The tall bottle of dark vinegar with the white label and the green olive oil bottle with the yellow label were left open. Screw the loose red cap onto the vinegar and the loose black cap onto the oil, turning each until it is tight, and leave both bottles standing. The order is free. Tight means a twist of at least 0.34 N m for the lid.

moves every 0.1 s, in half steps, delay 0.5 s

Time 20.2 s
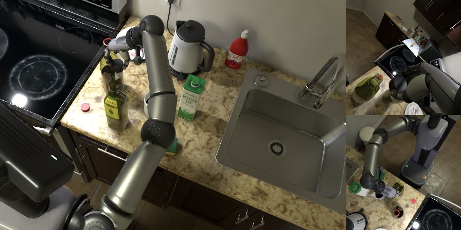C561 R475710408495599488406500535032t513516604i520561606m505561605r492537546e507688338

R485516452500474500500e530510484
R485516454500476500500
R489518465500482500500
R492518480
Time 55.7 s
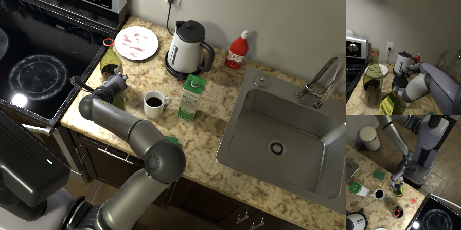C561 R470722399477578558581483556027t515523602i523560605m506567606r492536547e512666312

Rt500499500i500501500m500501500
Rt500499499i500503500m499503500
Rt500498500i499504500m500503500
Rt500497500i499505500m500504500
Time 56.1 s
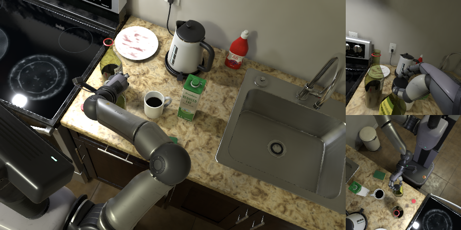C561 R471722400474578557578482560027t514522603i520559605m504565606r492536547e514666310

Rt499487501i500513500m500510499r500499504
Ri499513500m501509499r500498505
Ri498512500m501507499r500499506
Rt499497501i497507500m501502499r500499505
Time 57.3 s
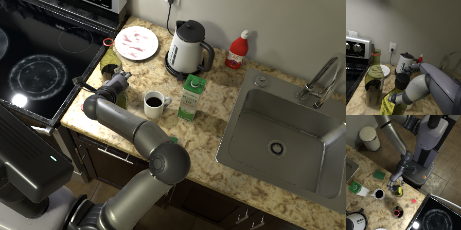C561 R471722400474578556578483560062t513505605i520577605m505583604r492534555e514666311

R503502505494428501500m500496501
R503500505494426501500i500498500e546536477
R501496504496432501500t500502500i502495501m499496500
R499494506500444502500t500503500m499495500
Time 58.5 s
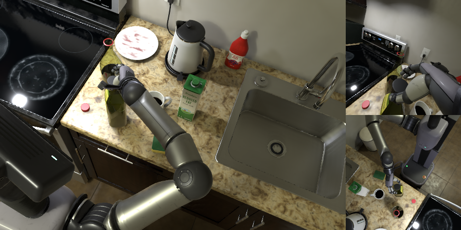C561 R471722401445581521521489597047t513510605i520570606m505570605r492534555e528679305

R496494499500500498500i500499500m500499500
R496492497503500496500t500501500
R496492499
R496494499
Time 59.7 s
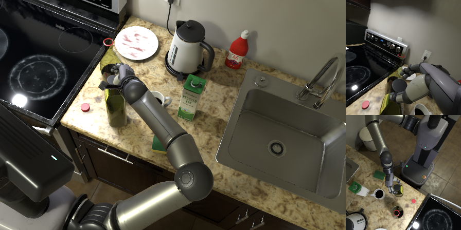C561 R471721401445581521520487597048t513509605i520569606m505569605r492534556e528678305

Ri500494500m500499500
Ri500494500
Ri500494500
Ri500493500
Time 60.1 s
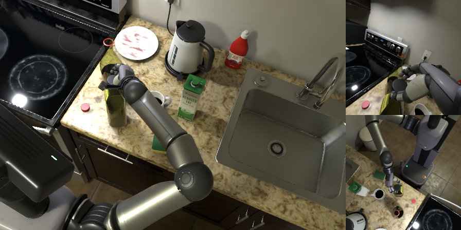C561 R471721401446581521520487597037t513513605i520563606m505562605r492534556e528678305

Ri500492499
R498504500i500492499
R498508500i500492499
R498512502498500500500i499493500
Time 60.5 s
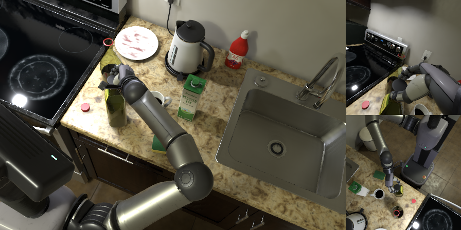C561 R471721401446581522520487597035t513512605i520557606m505562606r492534556e528678305

R498516502i499492499
R498522502496500499500t500517497i497491496m500492498r500500498
R497530504494500499500t502531491i495485492m499486495
R499536504492498498500t503541484i494479488m499482492r500500497
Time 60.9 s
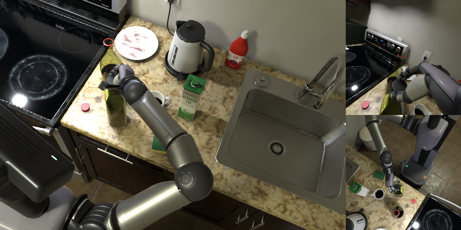C561 R471721401445581522520487597032t513511605i521550606m505561606r492534556e528678305

R501540506i495479489
R503544507490500498500t504539484i495476489m500481492r500500498
R503546507r500500498
Ri494477490r500500498
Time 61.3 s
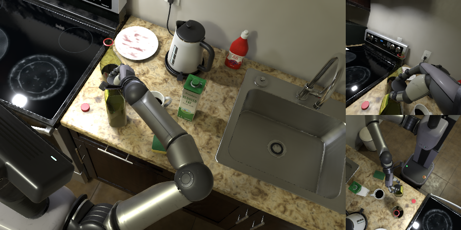C561 R471721401445581522520487597028t514513605i521548607m505560605r492534555e528678305

hold
Rr500500498
R500544508
hold
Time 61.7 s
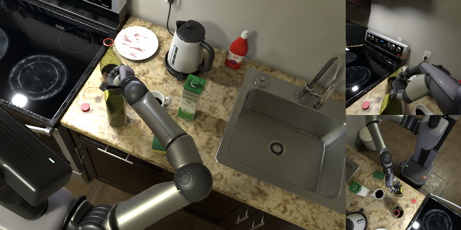C561 R471721401444580522519487597026t515516604i522549606m505559605r492534553e529679306

Ri493477489r500501498
R500544508489502496500
R498544508489508496500
R497542505489514494500e480478508
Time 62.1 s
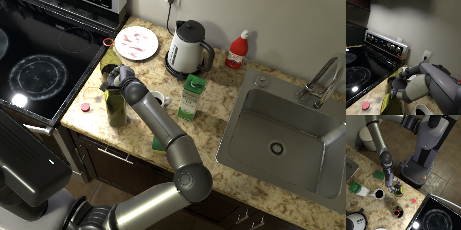C561 R471722401444580522520487597026t516516604i522549606m505559605r492534550e529679306

R497542505491522494500r500501499e472470509
R497542505491526494500
R496542507491528496500
R496542507491530496500
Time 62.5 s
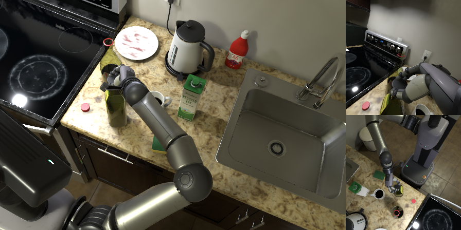C561 R471722401444580523520487597025t516516604i523549606m505559605r492535548e528678306

R498544508491528496500
R500542508491524496500
R500544510
hold
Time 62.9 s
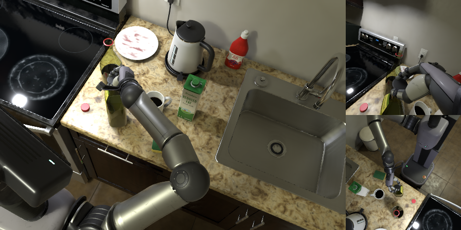C561 R471722401447580528531487594025t514517604i523548606m506560605r492536547e525674305

hold
hold
hold
R502544509491512496500
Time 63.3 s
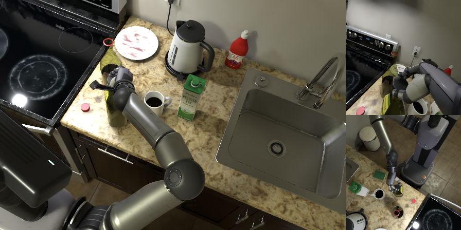C561 R471722401451580534542488590024t512518604i523548606m506562606r492536547e522671305

R502544509491520496500
R502544509493528496500
R502544509493532496500
R502544509493532496500
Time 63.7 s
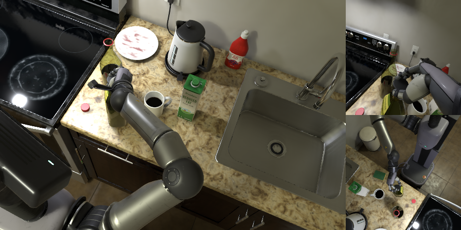C561 R471722401452580535544488589024t512518604i524548606m506562606r492536547e522671306

R502544509491530496500
hold
hold
R505544507492508498500
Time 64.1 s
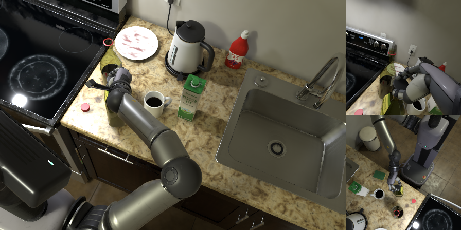C561 R470722401455581539551488585024t512518604i524548606m507562606r492536547e520670306

hold
hold
hold
R504548509490512498500
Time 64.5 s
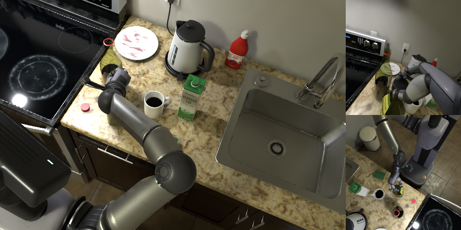C561 R470722401461581544561488578024t511519603i524549606m507563606r492536547e518668308

R504552511488520498500
R504554511488532498500
R504554511488540498500
R504554509488546498500
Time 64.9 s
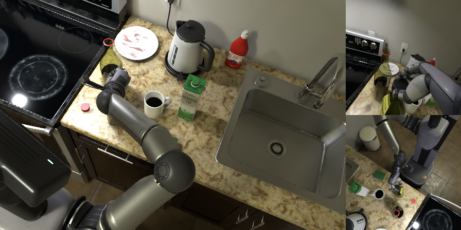C561 R470722401461581545563487577024t511519603i524549606m507563606r492536547e517668308

R502552509491546496500
R503548507490540498500
R501542504490532498500
R504542503490522498500
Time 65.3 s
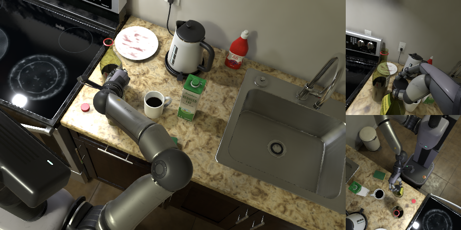C561 R470722401466581548570488571024t511519603i524549606m507563606r492536547e514666310

hold
hold
hold
hold
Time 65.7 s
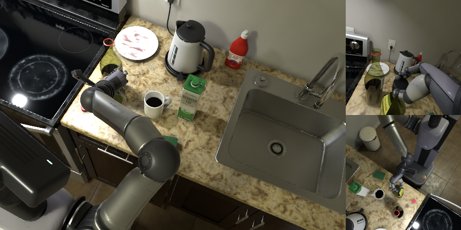C561 R470722402477581554583487554024t510520603i525549606m507564606r492536547e507663314

R503542505
hold
R503540505492502500500
R502532502492496500500
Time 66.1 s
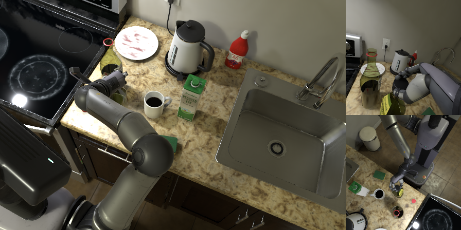C561 R471722402481581556586487549024t510520603i525549606m507564607r492536547e505662314

R502522498494490501500
R502512498496486499500
R501504496498484500500t504526491i493483493m498481493
R501502496t501510498i497494498m500493498
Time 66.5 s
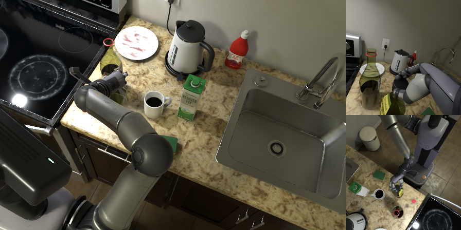C561 R471722402481581556586486548024t511520603i525549606m507564607r492536547e505662314

Rt499500500i500501500m501501500
Rt499499500i500503500m501503500
Rt500498500i500503500m500503500
R498504500t500497499i500504499m500504499
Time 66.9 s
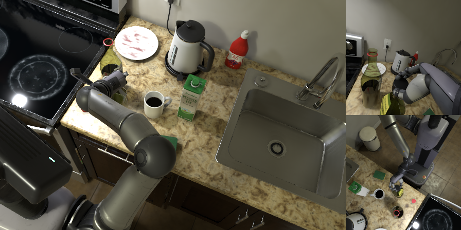C561 R471722402478581555584487553024t511520603i524550607m506564607r492536547e507663312

Rt501490500i498518498m499510498r500499504
Rt501483501i496528497m499517498
Rt501487501i496528497m499513499r500499505
Ri493521496m499506500r500499505
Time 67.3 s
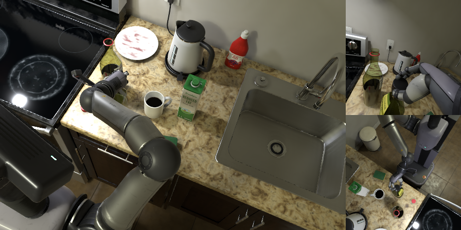C561 R471721401476581553582487556029t511518604i525552607m507567607r492536547e508663311

Rt501499500i497502500m499498500
Ri500494502m500494500
R496498499i502492503m500494500r500500501
R498492500
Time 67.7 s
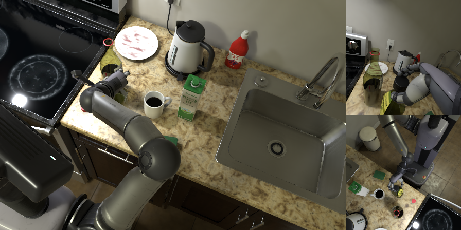C561 R471722401476581553582487556059t512505604i523574605m506581605r492535550e508663311

R498480500i500497500
R498458500i500499500e507496485
R494438501500498500500
R474434507496494499500
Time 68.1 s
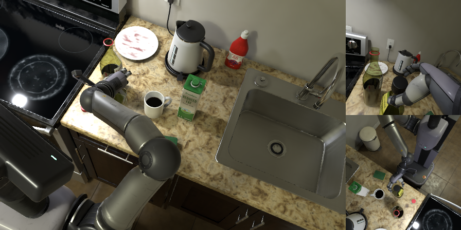C561 R471722401476581553582487556067t513502604i519582604m505581605r492534555e508663311

R448444514492490498500
R411476527487484495500
R384510538483480494500e431502568
R371546543483478494500e422514584
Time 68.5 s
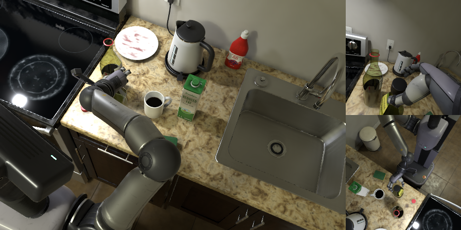C561 R471718401476581553582487556062t513502604i520577605m505577605r492534555e508662310

R372572545483478494500e420528590
R381592541485480495500e420538590
R392606537485482495500
R410620531487482495500
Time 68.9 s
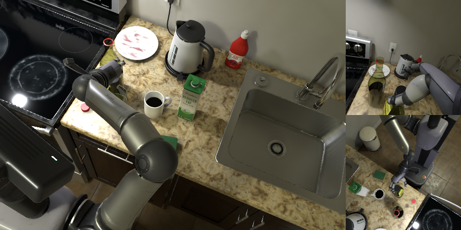C561 R463711404475584548578489561062t513502604i520577605m505577605r492534555e502660314

R428632524486484497500
R456644516488486498500e459560563
R481650504490488498500e474562556
R505652497492490498500e490562547
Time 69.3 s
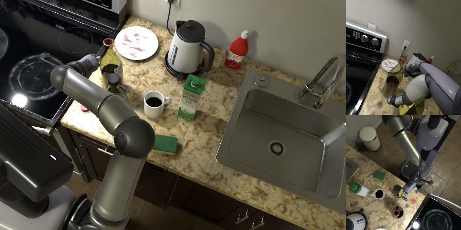C561 R444722411473589536570493571062t513502604i520577605m505577605r492534555e489665328

R520652490492490498500e497562542
R528640485494492499500e501558537
R529626486496494499500e504556531
R525604487e503550527
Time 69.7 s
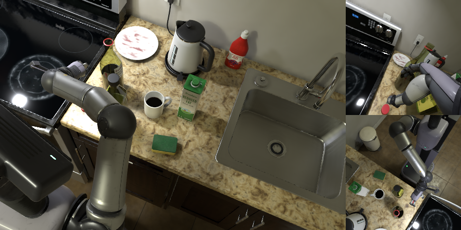C561 R433743414472592527564497577062t513502604i520577605m505577605r492534555e481674339

R518580489498498500500
R512550492
R505526495
hold
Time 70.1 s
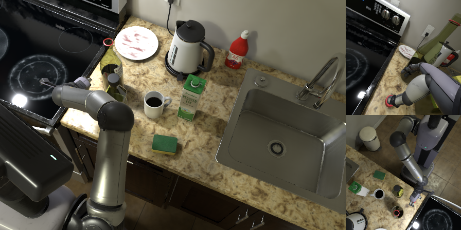C561 R436766413471593522560500580062t513502604i520577605m505577605r492534555e481684345

hold
hold
hold
hold
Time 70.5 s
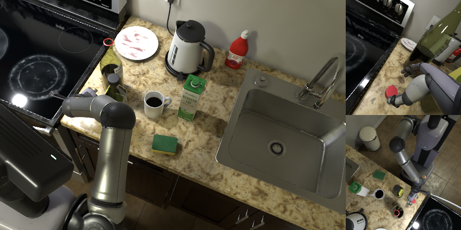C561 R439779412471593521559500581062t513502604i520577605m505577605r492534555e482689347

hold
R500498498
R502498498
hold
hold
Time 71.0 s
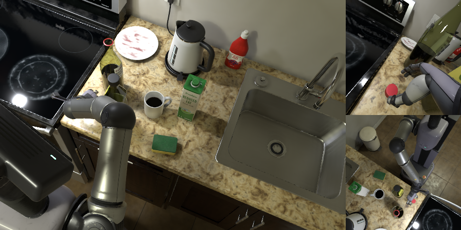C561 R439779412471594521559500581062t513502604i520577605m505577605r492534555e482689348

hold
hold
R501520494
R504540491t500504500i500495500m500496500e512534513
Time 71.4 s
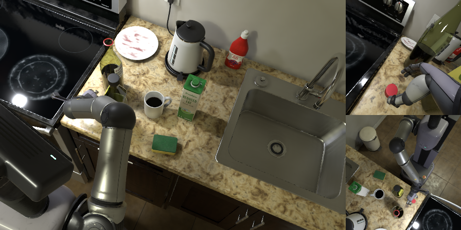C561 R439779412471594521559500581062t513502604i520577605m505577605r492534555e482689347

R501554494t500505500i500497500m500498500e517552518
R496552501t500510500i499495500m500496500r500500499e521562519
R491542504t500503500i500498500m500499500r500500501e511554517
R489532504t500502500i500496500m500496500r500500501
R493522503t500503500i500498500m500498500r500500501
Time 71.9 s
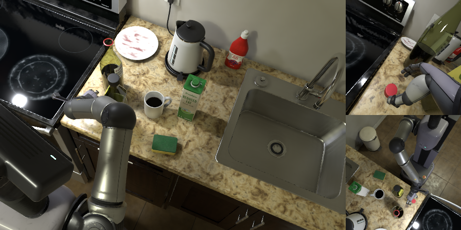C561 R440782411471594521559500581061t513503604i520576605m505576605r492534555e482691348

R496514501t500508500i500496500m500496500r500500498
Rt500499500i500499500m500498500r500500499
R498502500
Rr500500501
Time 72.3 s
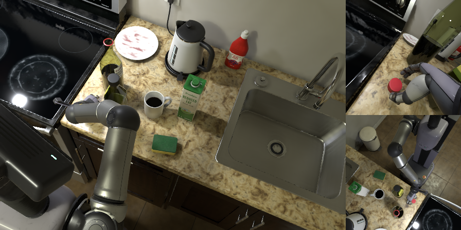C561 R439788411471594520559501581051t513509604i520572605m505573605r492534555e484698350

Rt500504500i500496500m500496500
Ri500495500m500495500
Ri500495500m500495500
Rt500504500i500495500m500495500
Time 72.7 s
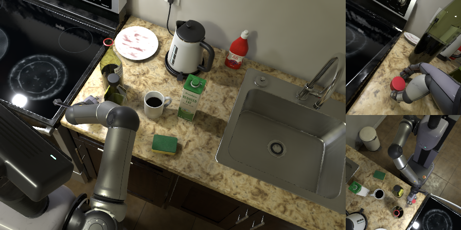C561 R439791412471594521559500581046t513511604i520569605m505570605r492534555e484701351

Rt500504500i500495500m500495500
Ri500495500m500495500
Rt500504500i500495500m500495500
Rt500499500i500501500m500495500
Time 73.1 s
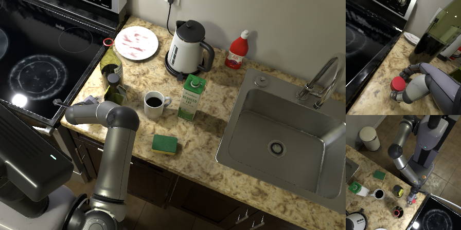C561 R438791412471594521559500581039t513514604i520565605m505566605r492534555e484701351

Ri500501500m500495500
Rt500506499i500497499m500499499
Rt500513498i499493499m500498499r500500498
Rt501517496i499492498m500495498
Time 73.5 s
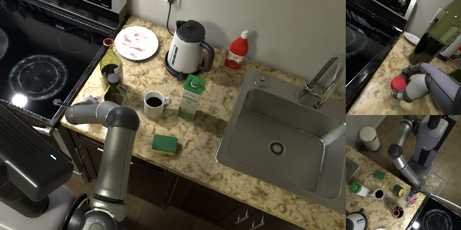C561 R438791412471594521559500581031t513516605i520560605m505561605r492534555e484701351

Rt501515497r500500497
Ri499492498m499493498
Rr500500498
Rr500500498
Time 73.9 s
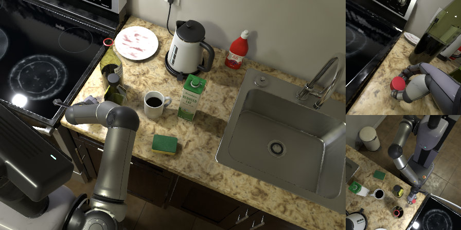C561 R438791412471594521559500581029t513517604i520559605m506559605r492534555e484701351

R498490500
R498478500500498500500t501512498i499493499m500495499r500500498
R498456500t501510498i499494499m500496499r500500498
R496434499500496498500r500500498
R494408501500494498500r500501498
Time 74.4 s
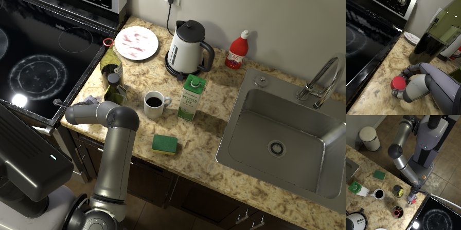C561 R438791412471594521559500581028t513518604i520559605m505558605r492534552e484701351

R493386503500492498500
R495366503498492498500
R495354503498490498500e526422454
R499346506498488498500t500510498i500494499r499501499e532428451
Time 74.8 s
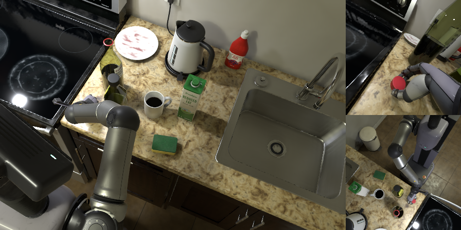C561 R438787412471594520559500581028t513518604i520559605m505558605r492534549e485697350

R501344506498484498500e534438452
R506342509498482498500e536446452
R510342512498482498500e535458456
R517342516498480498500e536468462
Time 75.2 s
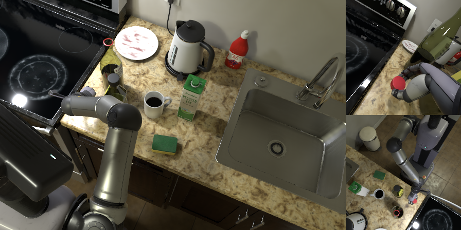C561 R438769413472594519555500583028t513518604i520559605m505558605r492535548e487685345

R525346519498480498500e535478468
R536350524498478498500e533488476
R549356530498476498500e529498486
R565368542499474496500e526510495
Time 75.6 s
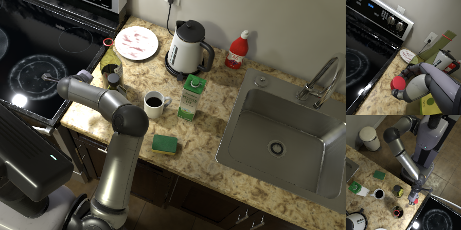C561 R438748414472594517550500587028t512518604i520559605m505558605r491536547e491678339

R581384551499472496500
R599412565499470496500
R610442573499470496500
R609474577499470496500
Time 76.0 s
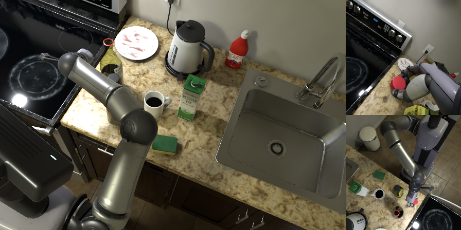C561 R442721417471595513539500592028t512518604i520559605m505558605r491536547e497673333

R601500574499474496500t502512497i499493498m501495498
R581512563501478496500t502513497i498492498
R561518551501482496500t502514497m500494498
R536514532
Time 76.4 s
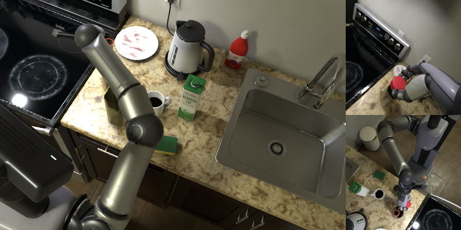C561 R456704425472596507525500597028t512518604i520559605m505558605r491536547e499678336

hold
hold
Rt501510498i500494499m500497499
hold
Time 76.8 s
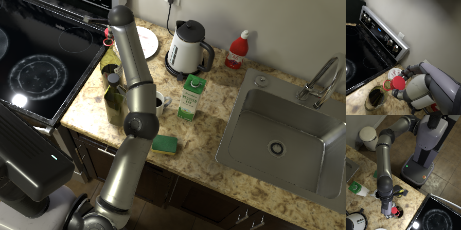C561 R471703437472596502511501599028t513518604i520559605m506558605r491536547e494686343

hold
hold
hold
hold
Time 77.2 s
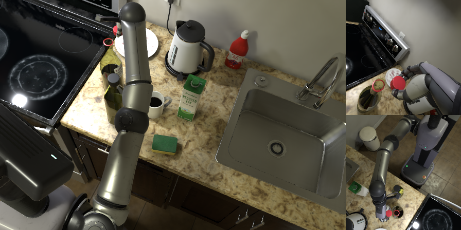C561 R475705440473596501507501600028t513518604i519559605m505558605r491536547e490688345

R496496497
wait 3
R478504496500488500500
R461512492500476500500
R445518491498466500500
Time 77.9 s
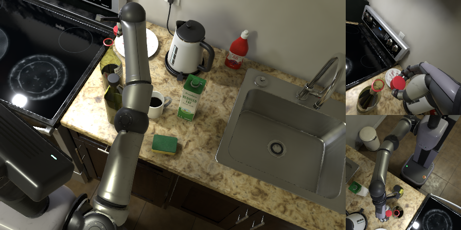C561 R475704440473596502508500600028t513518604i520559605m505558605r491536547e490688345

R443520490498464498500
R455522493
R475520495500484500500
R489518496
R496514497
